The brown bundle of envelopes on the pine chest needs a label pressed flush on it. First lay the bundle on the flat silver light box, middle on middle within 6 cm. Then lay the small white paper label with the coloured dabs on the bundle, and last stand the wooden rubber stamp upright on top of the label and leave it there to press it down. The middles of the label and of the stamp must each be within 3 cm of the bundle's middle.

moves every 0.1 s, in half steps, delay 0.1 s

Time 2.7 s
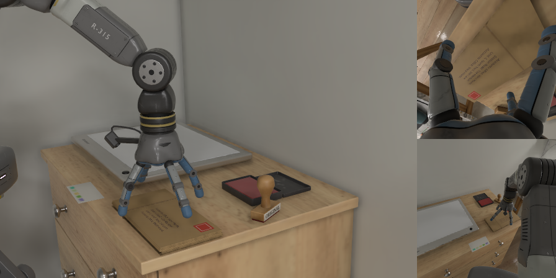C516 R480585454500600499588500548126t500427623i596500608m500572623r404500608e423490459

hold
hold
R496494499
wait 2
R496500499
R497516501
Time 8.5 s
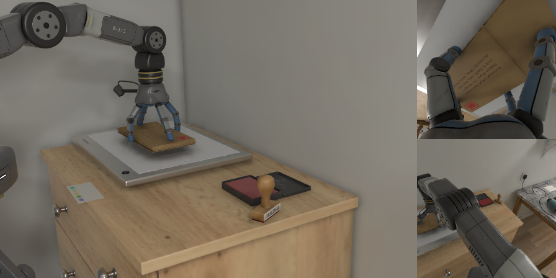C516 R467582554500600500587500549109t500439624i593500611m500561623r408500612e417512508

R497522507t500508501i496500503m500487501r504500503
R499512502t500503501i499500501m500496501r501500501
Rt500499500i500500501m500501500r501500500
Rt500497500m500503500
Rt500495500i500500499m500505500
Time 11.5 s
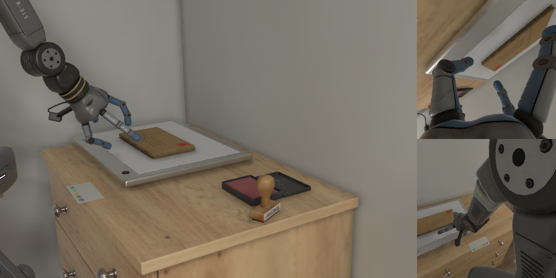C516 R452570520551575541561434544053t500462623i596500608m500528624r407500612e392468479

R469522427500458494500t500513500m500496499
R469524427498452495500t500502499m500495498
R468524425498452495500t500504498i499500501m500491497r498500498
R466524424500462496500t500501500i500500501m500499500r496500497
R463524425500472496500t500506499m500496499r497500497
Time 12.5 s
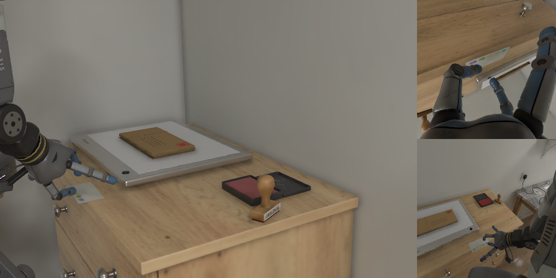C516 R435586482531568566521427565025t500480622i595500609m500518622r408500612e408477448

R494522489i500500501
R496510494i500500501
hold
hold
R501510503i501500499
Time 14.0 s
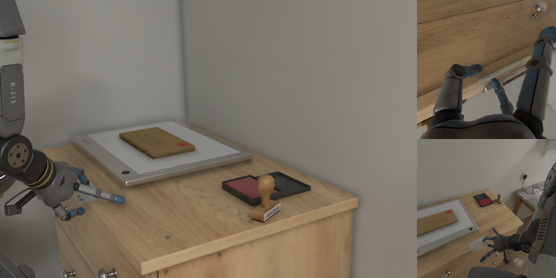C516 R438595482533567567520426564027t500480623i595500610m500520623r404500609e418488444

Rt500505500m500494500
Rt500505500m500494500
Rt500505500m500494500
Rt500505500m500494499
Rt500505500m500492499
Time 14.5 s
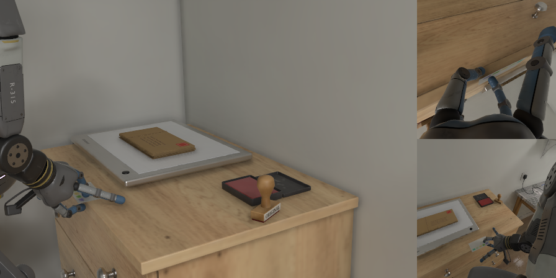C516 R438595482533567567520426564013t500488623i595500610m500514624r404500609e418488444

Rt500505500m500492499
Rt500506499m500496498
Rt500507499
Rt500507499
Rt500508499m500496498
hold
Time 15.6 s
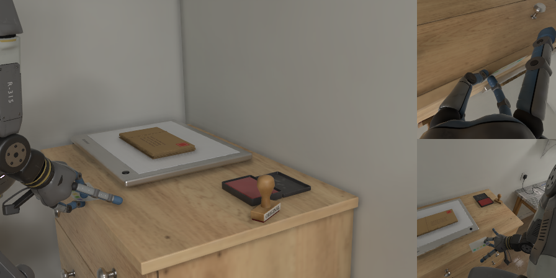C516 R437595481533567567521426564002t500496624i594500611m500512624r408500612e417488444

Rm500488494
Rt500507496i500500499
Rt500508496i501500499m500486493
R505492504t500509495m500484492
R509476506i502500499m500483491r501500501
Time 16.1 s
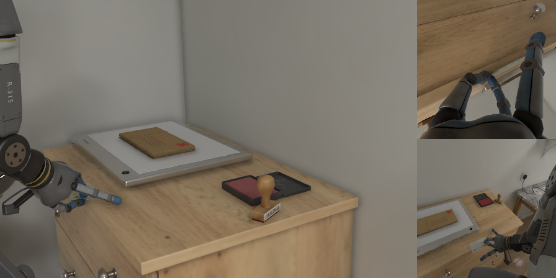C516 R437594481533567567520426564000t500498623i587500616m500511624r411500615e417488443

R510460506t500512493i501500499m500484491
R514452508t500515492m500485491r502500502
R512452507t500514492i499500501m500487492r503500502
R511452504t500510494i496500503m500492495
R514450508500498500500t500509495i496500502m500493496
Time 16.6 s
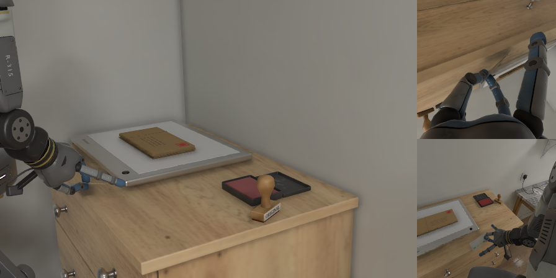C516 R440586483533567567520426564000t500495625i587500616m500506623r413500616e410479448

R520448510i500500499r498500498
R523452512500496500500
R520462510i505500497r496500497
R513476505
hold
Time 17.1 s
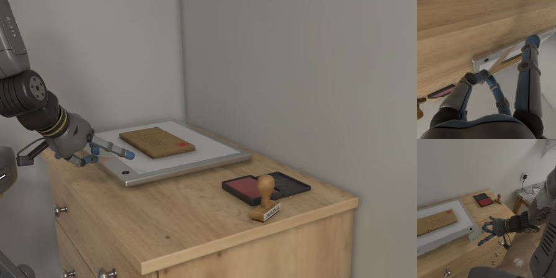C516 R445572486531567567519427565000t500496624i583500619m500507622r417500619e401471455

R498496499
hold
R498498499
R504498512500500504500
R514496534501500513500
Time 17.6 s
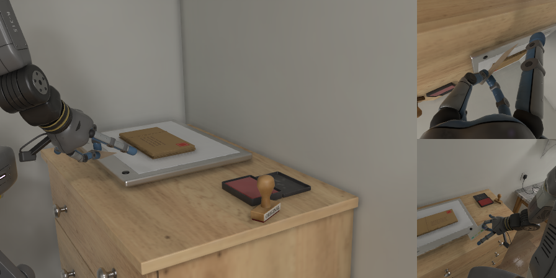C516 R446571487531567567520426565000t500496624i587500616m500507622r416500618e400470455

R524494557502500522500i501500499
R533492578499504530500
R540492589497508535500t500510495m500491496
R540492594497510535500t500511494i501500500m500489494r498500498
R540490594495512535500t500512493i501500499m500487493r498500499
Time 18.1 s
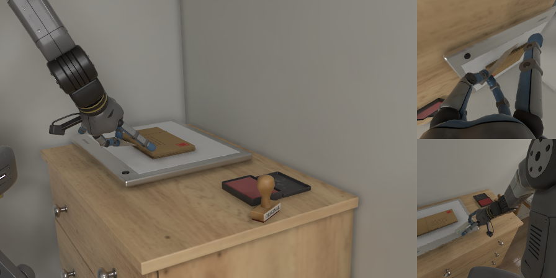C516 R454570507514574565540435565000t500496625i585500618m500507623r416500618e404472465

R540490594493516534500t500513492m500486492
R540490594490518530500t500514491i499500501m500484490r498500499
R539490596490520530500i496500502
R540490594489522528500
R538490588488524525500i498500501
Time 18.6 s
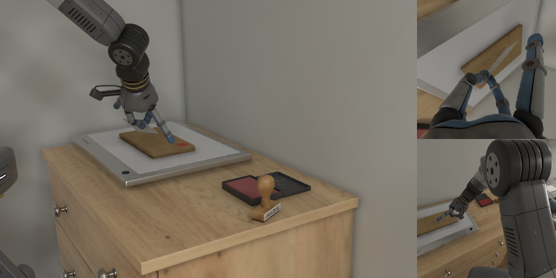C516 R465569534498582557567459562000t500496624i583500619m500506623r415500618e412481479

R531498573490522520500i497500502
R522508552492516514500i496500502
R513516533497510507500t500514491i497500501
R505524515t500511494m500488494
R500520504500502500500t500508496i499500500m500493497
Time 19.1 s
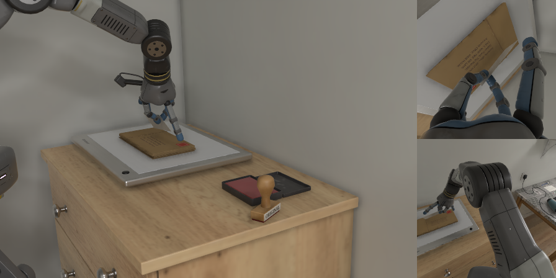C516 R471572549493586550580475555000t500496624i578500621m500507623r415500618e419494491

R498508499i500500499r499500499
Ri501500499m500492496r498500499
Ri502500499
Ri503500499r499500499
Rt500506496i503500499m500494496r499500499
Rt500498498i507500496m500501499r495500496
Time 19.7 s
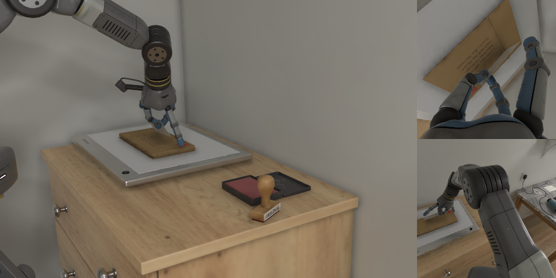C516 R471574549494586550580475554000t500496625i579500620m500507623r414500617e420495491

Rt500489499i511500493m500509500r492500494
Rt500486500i511500493m500511501r491500493
Rt500488500i510500493m500511501
Rt500494500i507500495m500506501r496500497
hold
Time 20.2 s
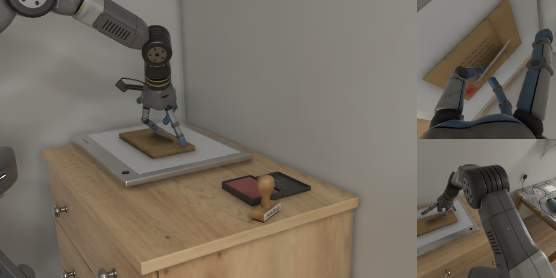C516 R472574549494586550580475554019t500483624i593500612m500516623r405500610e420495491

hold
R498488499t500496500i502500498m500505500
R500472500
R503462499t500490500m500511500
R502458494t500484500m500516500
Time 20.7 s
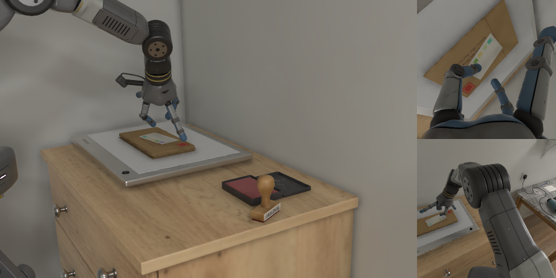C516 R472570550494586550580475554030t500478623i595500610m500522623r405500610e420494491

R502460484500504500500
R503464467501508498500
R503470460501508498500
R502476464501506498500
R498486478500504500500
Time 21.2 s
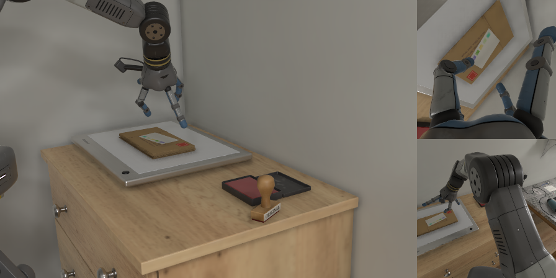C516 R474561543497586550582474550060t500463623i595500610m500536623r405500610e417488487

R499494491
R499498497
hold
hold
R496496499t500498500i501500499m500502500r500500499
Rt500490503i495500504m500510503r505500504
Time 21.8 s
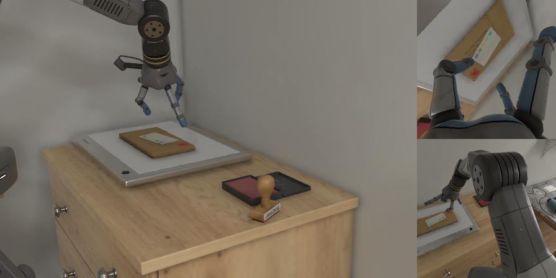C516 R474561541497586550583474549061t500463623i595500610m500537623r405500610e416487485

Rt500477503i487500509m500523503r513500509
Rt500472500i481500511m500528500r518500510
Rt500476497i484500508m500526497r515500508
Rt500485497i490500504r510500504
Rt500492498
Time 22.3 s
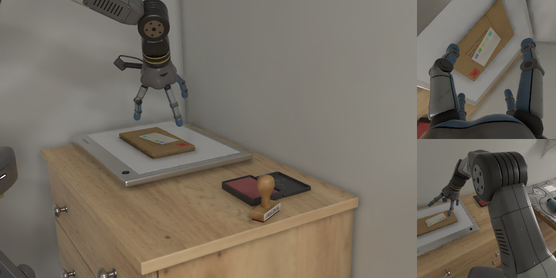C516 R474560541497586550583474549122t500432624i574500623m500567625r425500623e416487485

hold
Rt500500499
R503498486501504498500t500511500i488500500m500488500r512500500
R513496462501510498500t500513500m500488500
R525496439501516498500t500512500i489500500m500489500r511500500
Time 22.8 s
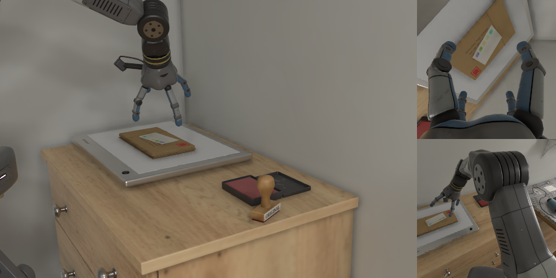C516 R475561539499586551584473547119t500433624i566500624m500566624r434500624e416486485

R535496419501520496500t500508499i490500499m500490499r510500499
R539496408501524496500t500506500i489500500m500490500r510500500
R541496404500526496500t500505500i489500500m500489500r511500500
R541498402500526496500t500505500i488500500m500488500r511500500
R541498404500526496500t500506500i488500500m500489500r511500500
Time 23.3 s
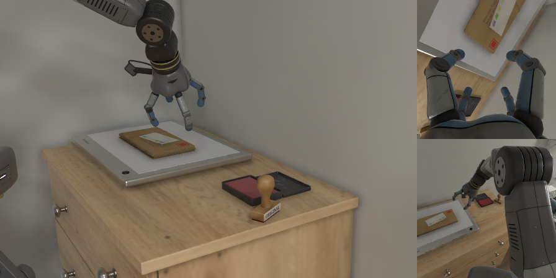C516 R486560516513585550591470528091t500446623i550500623m500550623r450500623e417484475

R541496404500526496500t500508500i488500500m500488500r511500500
R541496404500524496500t500509500i488500500m500488500r512500500
R541496404500524496500t500509500i495500500m500495500r505500500
R543496405498524495500t500510500i495500500m500495500r506500500
R543496403498524495500t500506500i498500499m500498499r502500499
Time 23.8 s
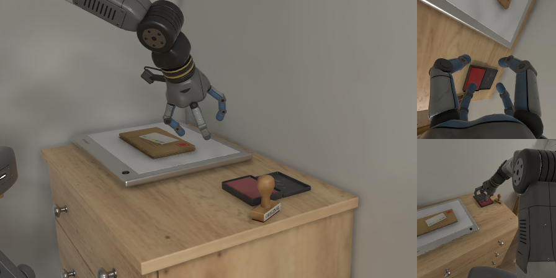C516 R498560492526585547594467508066t500456623i536500623m500536624r463500624e419485464

R541496404498524495500t500503499i491500498m500491498r509500498
R541496404498524495500t500504500i498500500m500498500r502500500
R543496405498522495500t500503500i497500500m500496500r504500500
R542500411500520496500t500508499i492500498m500492498r509500498
R537506424499518497500t500501500i499500500m500499500r501500500
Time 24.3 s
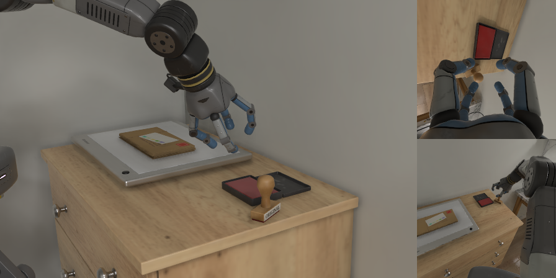C516 R512560463540584537592463486052t500465623i531500623m500530623r469500623e423492454

R531518445497514497500t500501501i503500501m500504501r497500501
R524532473499508497500
R518538492499504497500
R514536503r498500500
R506526507t500500499
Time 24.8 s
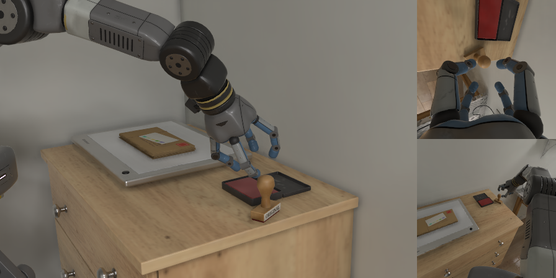C516 R520568453544584533590461478052t500467624i532500623m500532623r468500623e429503449

hold
hold
hold
hold
R503510503
R510522508
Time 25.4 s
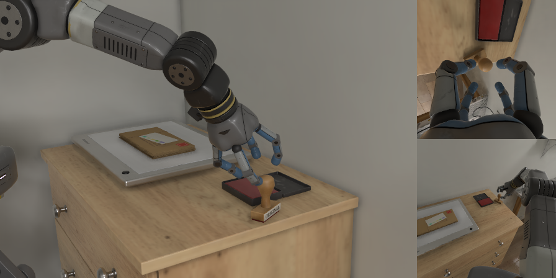C516 R521571454545583532589461478052t500467623i532500623m500533623r467500623e430505449

R511526509
R510526508
R510524508
R508520507
R502510505
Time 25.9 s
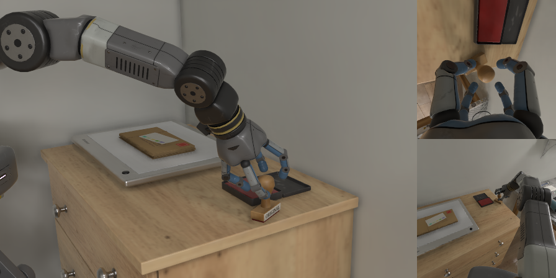C516 R524578457544584532589461478052t500467623i532500623m500533623r467500623e433514450

hold
hold
Rt500505501i494500500m500493500r506500500
Rt500511501i488500500m500487500r512500500
Rt500512500i488500500r512500500
Rt500503499i495500499m500495499r505500499
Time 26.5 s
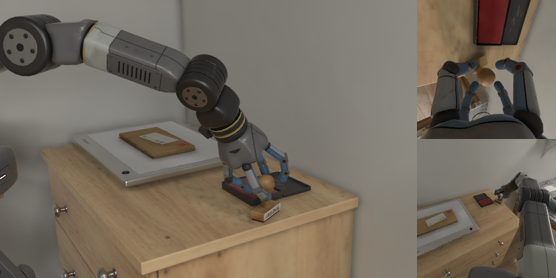C516 R525579457544584532589461478047t500470623i530500623m500530624r470500623e433515451

Rt500507497i490500496m500489496r510500496
Rt500503499i497500499m500496499r503500499
Rt500507498i492500497m500492497r508500497
Rt500509497i488500495m500488495r513500495
Rt500510496i486500494m500486493r514500494
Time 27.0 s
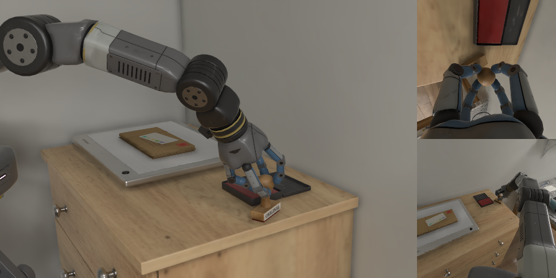C516 R525579457544584532589461478027t500479622i520500622m500519623r479500622e433515451

hold
Rm500487494
hold
hold
R496482499
R494464500
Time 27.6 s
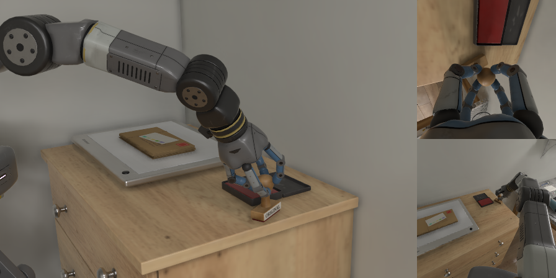C516 R525579457544584532589461478025t500480622i519500622m500518622r480500622e433515451

R489452506
R488446513
R488448514
R488458513
R493476506
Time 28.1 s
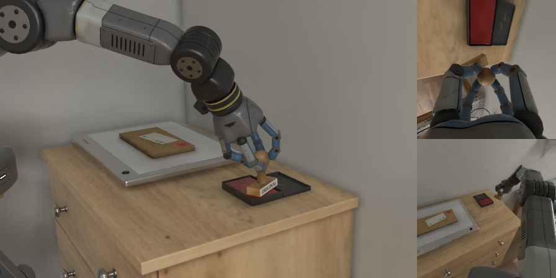C516 R523568459545583532589461478025t500480622i519500622m500518622r480500622e431506452

hold
hold
R496498499
hold
R495496502500498500500
R485496520500494500500
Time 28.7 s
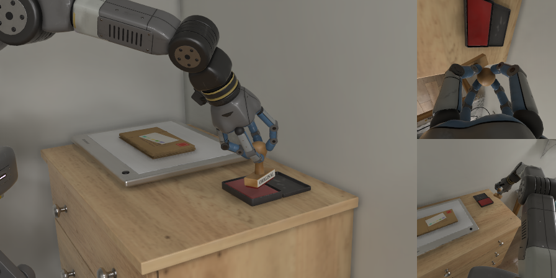C516 R522565460544584532589461478025t500480622i519500622m500518622r480500622e430504453

R472496543500490500500
R461494566502484501500
R452496582501478503500
R450496588499476502500
R449496589499476502500
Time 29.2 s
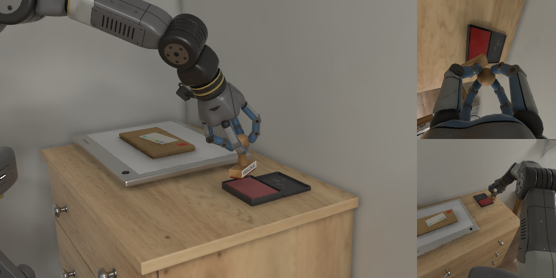C516 R516565472541584537591461487025t500480622i519500622m500518622r480500622e426495458

R447496589501476503500
R448496587501474503500
R449496589501474503500
R449496589499474502500
R449496589499472502500
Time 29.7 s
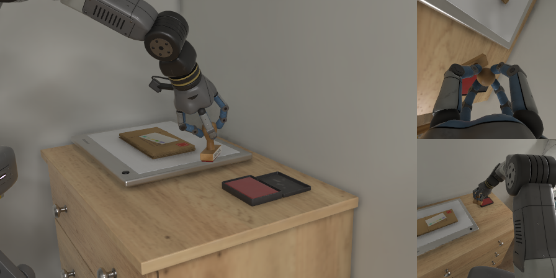C516 R500564500528584546592463511025t500480622i519500622m500518622r480500622e421488468

R449496589501472503500
R449494589501472503500
R449496589499472502500
R449496589499472502500
R450496588499472502500
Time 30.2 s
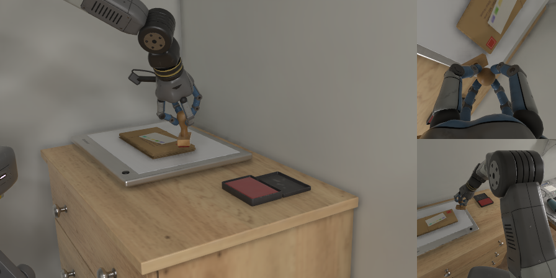C516 R486564525514585550587465535025t500480622i519500622m500518622r480500622e418486478

R450496588500472500500
R450496588500474500500
R454496583500476500500
R458500572501478503500
R473512545501486503500
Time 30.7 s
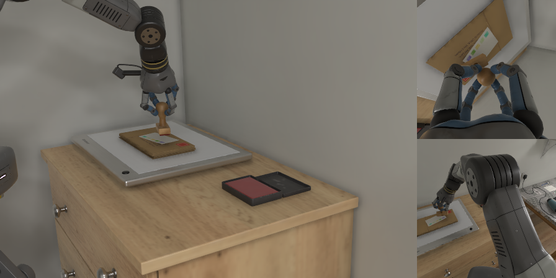C516 R472564550500586551575466557025t500480622i519500622m500518622r480500622e416489490

R485522520500494500500
R493514506
R496502500
hold
hold
